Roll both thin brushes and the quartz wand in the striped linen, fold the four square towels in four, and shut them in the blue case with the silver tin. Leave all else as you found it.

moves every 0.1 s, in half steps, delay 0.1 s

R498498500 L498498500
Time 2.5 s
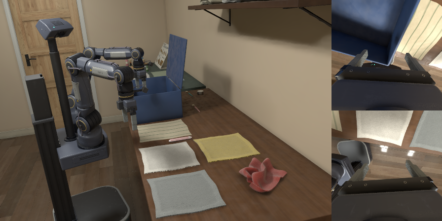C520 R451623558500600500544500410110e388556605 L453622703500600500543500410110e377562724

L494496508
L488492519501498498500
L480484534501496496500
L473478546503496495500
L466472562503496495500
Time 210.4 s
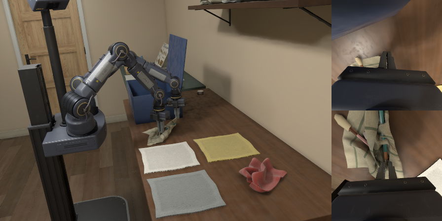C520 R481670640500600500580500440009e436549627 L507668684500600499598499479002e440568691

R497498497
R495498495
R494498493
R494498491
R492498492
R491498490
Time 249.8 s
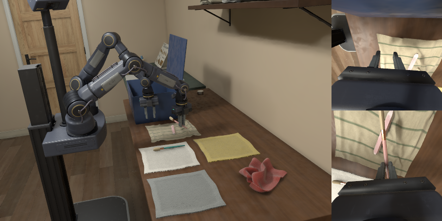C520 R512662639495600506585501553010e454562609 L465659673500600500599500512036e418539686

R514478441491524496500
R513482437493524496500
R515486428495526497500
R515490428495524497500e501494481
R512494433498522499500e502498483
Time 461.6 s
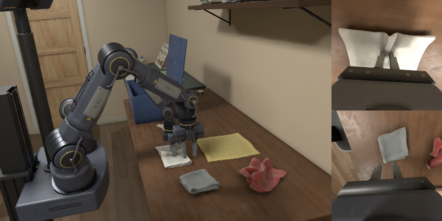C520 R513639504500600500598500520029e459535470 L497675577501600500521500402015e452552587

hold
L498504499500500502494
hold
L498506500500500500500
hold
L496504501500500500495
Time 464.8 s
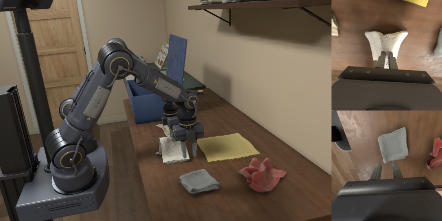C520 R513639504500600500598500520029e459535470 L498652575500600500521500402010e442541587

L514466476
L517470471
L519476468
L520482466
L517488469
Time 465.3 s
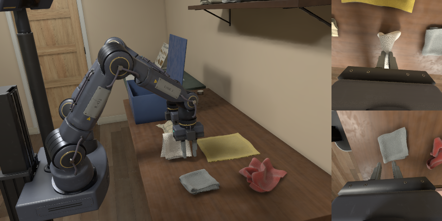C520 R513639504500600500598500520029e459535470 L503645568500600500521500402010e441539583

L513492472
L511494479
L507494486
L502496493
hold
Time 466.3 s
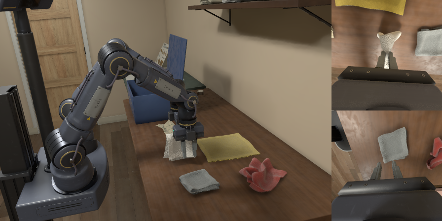C520 R513639504500600500598500520029e459534470 L506643562500600500521500402010e443540579

hold
hold
hold
hold
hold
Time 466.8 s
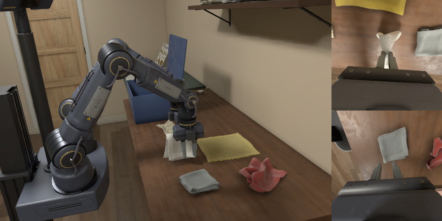C520 R513639504500600500598500520029e459534470 L506643562500600500521500402010e443540580

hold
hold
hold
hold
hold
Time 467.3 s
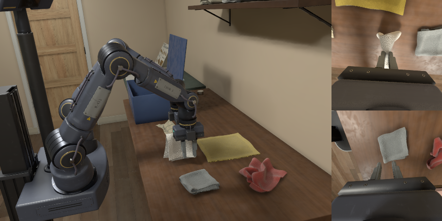C520 R513639504500600500598500520029e459534470 L506643562500600500521500402010e443540580

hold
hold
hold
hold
L498500500496500499500
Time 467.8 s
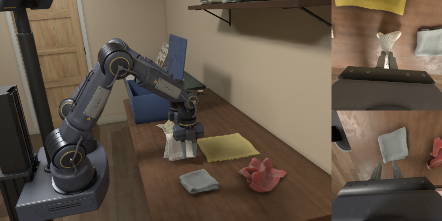C520 R513639504500600500598500520029e459534470 L506643562500600500521500402010e443540580

L497502503491500498500
L497504505489500497500
L498504507487500497500
L498502507485500498500
L496504507483500496500
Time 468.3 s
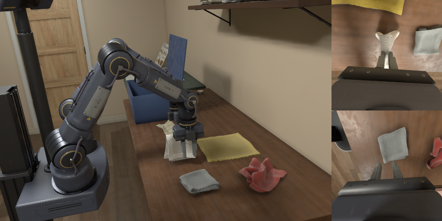C520 R513639504500600500598500520029e459534470 L506644563502600491520491403010e443541584

L496504507483500496500
L496504507483500496500
L497504505484500496500
L498504507484500496500
L497508511484500496500
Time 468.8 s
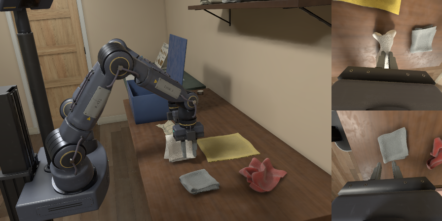C520 R513639504500600500598500520029e459534470 L506646565505597477520476405010e441542592

L494512518483500496500
L492516525485500498500
L491520531487498497500
L490522534489500497500
L490524535491500498500
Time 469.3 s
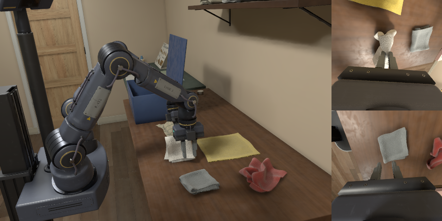C520 R513639504500600500598500520029e459534470 L504650571508593464519463409010e439546602

L490524534491500498500
L490524534491500498500
L490522535491500498500
L492522535489500499500
L490524534489500497500
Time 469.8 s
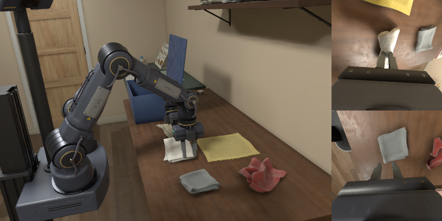C520 R513639505500600500598500520029e459534470 L503657580509590457518456412010e438552611

L489526532489500497500
L490524534489498497500
L490524534489500499500
L492524533489500499500
L492524533489500497500
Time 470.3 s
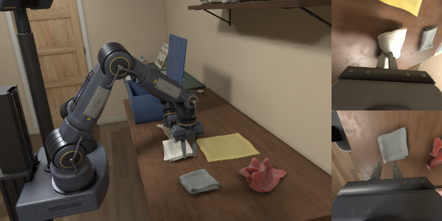C520 R513639505500600500598500520029e459534470 L500663589510585448517447417010e436560621

L490524534489500497500
L491522531489500497500
L492520525489498499500
L494514518491498498500
L496506509
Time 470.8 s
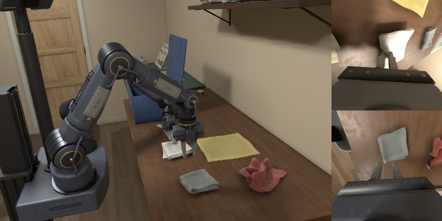C520 R513639505500600500598500520029e459534470 L499670597513579440517439423010e434569629

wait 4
L500498498
hold
hold
hold
L498496499500502500515
L498494500500502500520
L498494500500500500500
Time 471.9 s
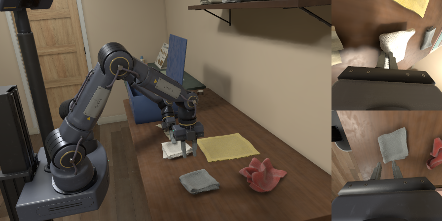C520 R513639505500600500598500520029e459535470 L499670598513578439516438423010e433571630

L499494502500498500516
L499494502
L498494500
hold
L498498499
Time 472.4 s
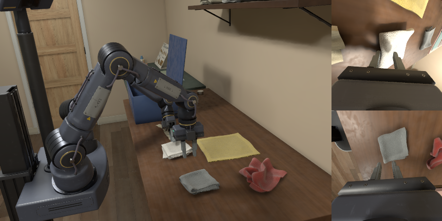C520 R513639505500600500598500520029e459534470 L499669599513578439516438423036e433570630

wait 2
R499500502 L496488507
R500500508502500500505 L494474516
R502502516 L493458529502500500500
R501504520500500500503 L494450534502496501500
R503504526 L499458529508486506500
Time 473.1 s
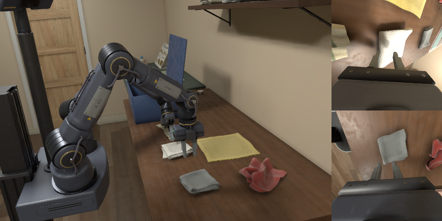C520 R514639506500600501598500520029e459535471 L498664602513579439516438423036e431567630

R505504530 L502472516513476509500
R504506532 L507480504517470510500
R504506532500500500503 L507486502518470512504
R505506534 L508486500518470512500
R505506534502500500504 L506488500517470510500
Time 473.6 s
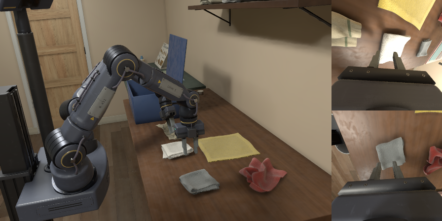C520 R515641515500600500598500520032e462538477 L499657607518586452537449422036e429557624

R504506532 L506488500515470511500
R505504534 L506488500516470513500
R505504534 L507488502518472512500
R505504534 L507488502517472510500
R504506532 L504488501517470510500
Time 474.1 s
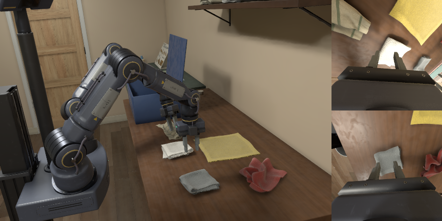C520 R517643524500600501598500520036e465541483 L501655608519594470562465429040e431548614

R502506532500500500503 L504488501518470512503
R502508532 L506488500516470513500
R504508532 L508488500513470511500
R503508534 L508492500509468510497
R502508532 L508496498506466509500
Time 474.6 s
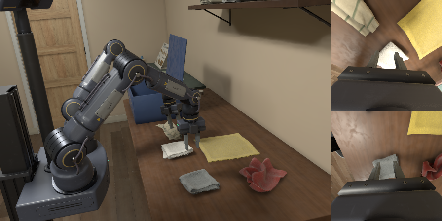C520 R518645533500600500598500520036e467545489 L503652608515598489582481445043e436543602

R500508533 L508500498504466507500
R500510533 L512498497502466508507
R500508533 L512498499500464508500
R500510533 L510498499502464508500
R500508533 L510498498502466508500
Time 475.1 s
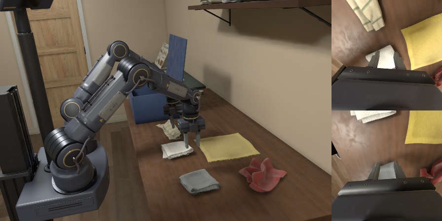C520 R519648542500600500598500520039e469550495 L506652608509599495596490473040e441544595

R502508531 L510498498502466508500e519514487
R500508533 L510498499502466508500e520514489
R500510533 L510498498501468506500e521514484
R501508529 L510498498501470506500
R501506520 L506500499501474506500
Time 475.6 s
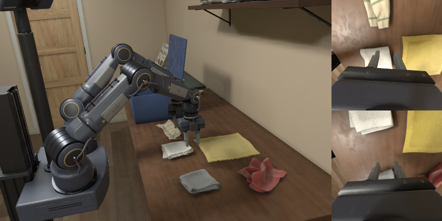C520 R520650551500600500598500520039e470555502 L509651608503600499600497504040e446547590

R500504516 L504498499501480504500
R499504511 L501498498500488502500
L501498498500494502500
R498498500 L500498498
hold
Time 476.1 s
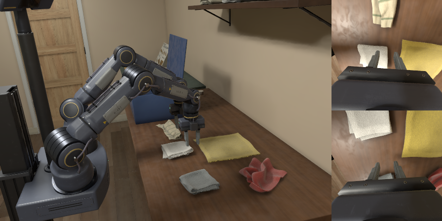C520 R520652555500600500598500520039e470558505 L511652608500600500598500520040e449549588

hold
hold
B507500500
B518500500
B531500499
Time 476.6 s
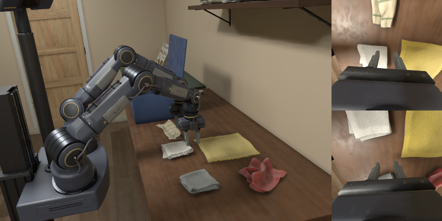C520 R521651556500600501598500520039e471558505 L512651609500600500598500520040e450549588

B542500499
B551500499
B558500499
B560499499
B559499499
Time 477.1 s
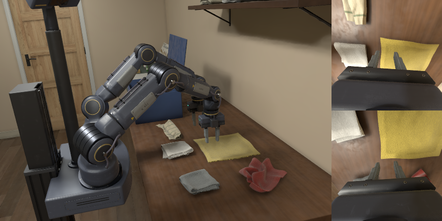C520 R546652561500600500598500520039e493559510 L537652614499600500598501520040e472549593

B557500499
B548500499
B540500500
B528500500
B515500500
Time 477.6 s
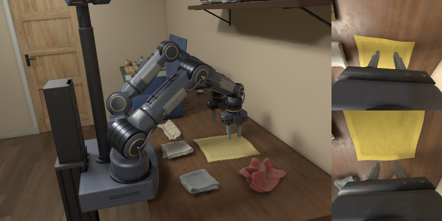C520 R572652565500600500598500520039e520558515 L563652618499600500598501520040e499549598

hold
hold
hold
hold
hold
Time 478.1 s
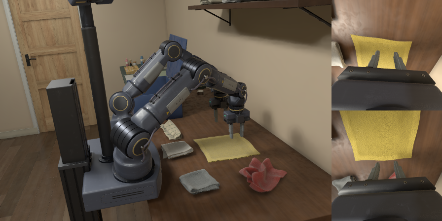C520 R573652566500600500598500520039e523558515 L564652619499600500598501520040e502548598

hold
hold
R495506497 L495504497
R491514496 L490514494
R486524493 L484524494
R483530492 L482530492
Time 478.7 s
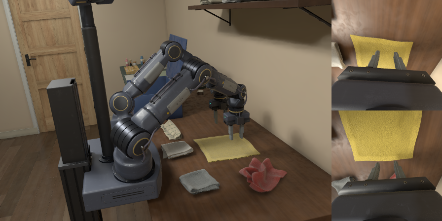C520 R572654565500600500598500520039e524558515 L563654618499600500598501520040e503549598

R480540493500498500500 L477538489500498500500
R477546491 L474544488
R477552491 L474550488
R482550492 L479550491501500498500
R488544495 L486546493
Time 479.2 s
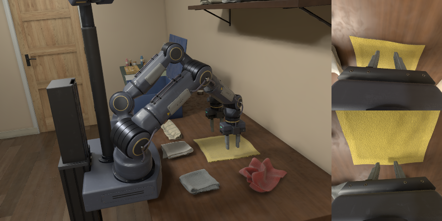C520 R567666564500600500598500521039e524560516 L558665616499600500598501520040e504551599

R495538497 L493538496
R498528499 L498528499
R498520499 L498520499
L498510499
hold
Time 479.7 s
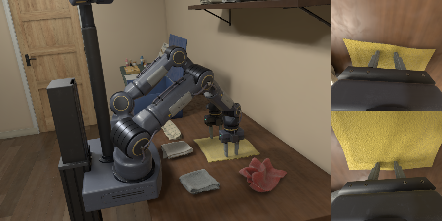C520 R566674564500600500598500521039e526565518 L556674616500600500598500520040e508555599

R500498498
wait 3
L500500498
R498502499 L500502498
R498506499 L498504499
R500506498 L498504499
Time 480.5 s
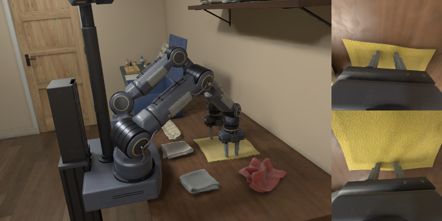C520 R566675564500600500598500521039e526565518 L557675616500600500598500520040e508556599

R500506498 L498504499
R500506498 L500504498
R498508499500500500494 L500506498500500500493
L500506498
R498506499
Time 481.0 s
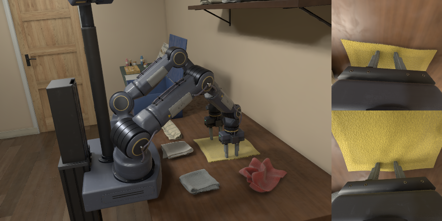C520 R567676564500600500598500521039e526566519 L556676616500600500598500520040e509557599

L498504499500500500504
hold
hold
R497506497500500500494 L498504499500500502494
hold
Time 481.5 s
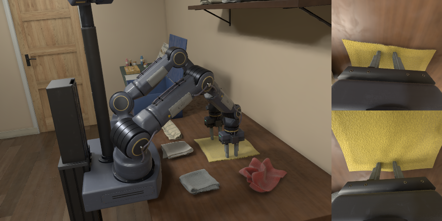C520 R567676564500600500598500521034e526566519 L557676616501600500598499520034e509557599

R497504497
hold
R497506497
hold
R497506497498500500494 L498502499500500500494
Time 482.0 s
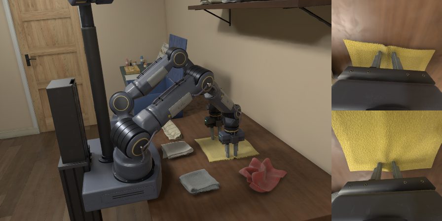C520 R567676564500600501598500521028e526566519 L557676616500600501598500520028e509557599

hold
R497506497500500500494 L498504499
hold
R497506497500500500493 L497504497498500500494
hold
